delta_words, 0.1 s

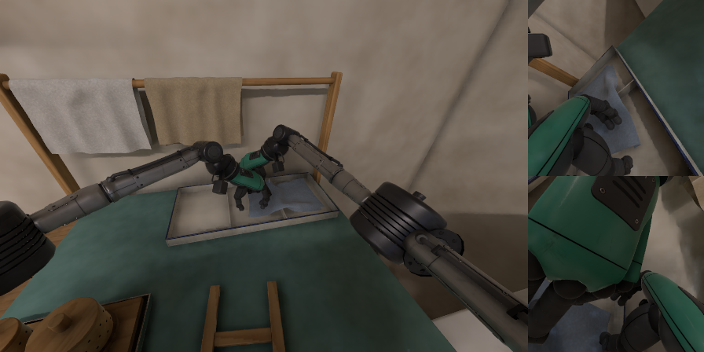R -40 384 547, -1 97 24, -100 -3 8, 48, tips 15 15 124, 23 79 126, 6 78 126, -10 40 66, -21 39 60. L -32 388 432, -3 99 11, -96 0 -27, 48, tips 15 -15 124, 24 -78 125, 7 -78 126, -10 -40 66, -21 -39 59. Base. Head -6 26. Camera 424, 1 55 84, 100 -1 0

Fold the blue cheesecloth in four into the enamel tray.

R left 3 down 12 tipaway 0 close 1t500500500i500500500m500500500r500500499l499500500 L right 1 down 9 tipaway 0t500500500i500500500m500500500r500500500l500500500 B500500500
